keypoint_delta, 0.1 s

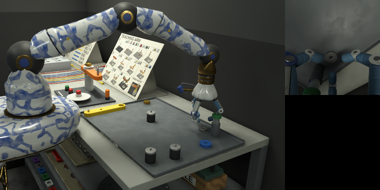R 238 456 1062, -2 100 0, 64 1 77, 43, tips 0 -29 132, 26 14 133, -26 15 132. Base. Camera 499, 1 32 95, 100 -3 0

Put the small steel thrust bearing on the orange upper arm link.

R506508495506500502499499496t500500500i500500499m501500500 B500500500
